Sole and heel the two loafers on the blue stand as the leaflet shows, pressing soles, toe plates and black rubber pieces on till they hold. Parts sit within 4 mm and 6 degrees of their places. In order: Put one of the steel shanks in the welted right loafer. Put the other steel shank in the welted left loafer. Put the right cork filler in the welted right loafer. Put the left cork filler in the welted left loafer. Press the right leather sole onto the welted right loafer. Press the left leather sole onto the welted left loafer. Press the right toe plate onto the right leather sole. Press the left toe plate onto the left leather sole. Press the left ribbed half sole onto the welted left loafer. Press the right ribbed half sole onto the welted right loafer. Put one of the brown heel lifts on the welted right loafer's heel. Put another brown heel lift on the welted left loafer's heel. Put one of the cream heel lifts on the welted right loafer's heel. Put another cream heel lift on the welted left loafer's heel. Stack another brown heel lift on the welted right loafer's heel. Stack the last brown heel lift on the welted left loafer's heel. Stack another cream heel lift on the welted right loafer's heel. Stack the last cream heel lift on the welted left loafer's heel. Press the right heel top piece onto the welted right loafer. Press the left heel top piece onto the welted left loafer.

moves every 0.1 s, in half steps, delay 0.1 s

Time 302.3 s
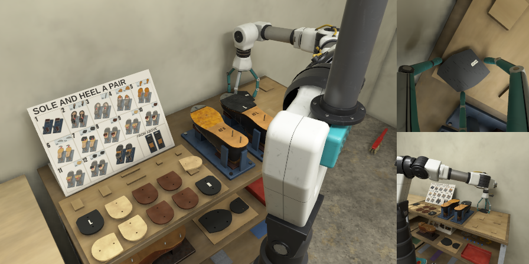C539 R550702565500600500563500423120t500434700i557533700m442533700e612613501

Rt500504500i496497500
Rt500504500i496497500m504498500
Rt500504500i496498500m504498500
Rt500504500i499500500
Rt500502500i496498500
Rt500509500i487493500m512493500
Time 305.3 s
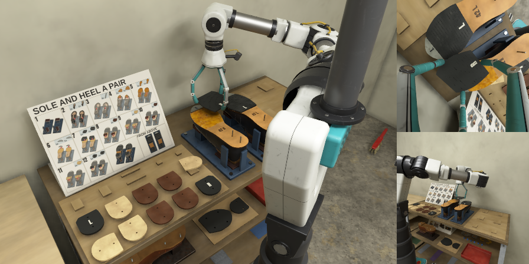C539 R516667498503600497449499414107t500441699i549529700m446531700e599614504

R474514447500512500500
R485512468498506501500
hold
hold
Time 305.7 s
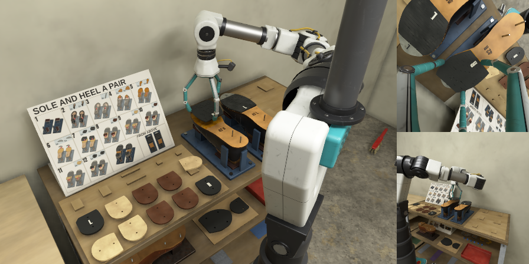C539 R512670490503600497442499418107t500441699i549529700m446531700e595617504

hold
hold
Rt499516500i481489498m523484499
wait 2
R501500494
R504504492502496499500
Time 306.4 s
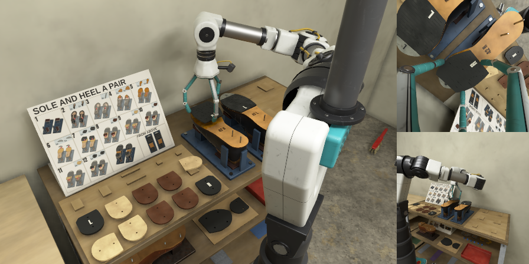C539 R512670490502600496442498419107t500440699i549529700m446531700e595617504

R504506492t499517500i483490499
R502508493500496500500
R502508496
R500508497
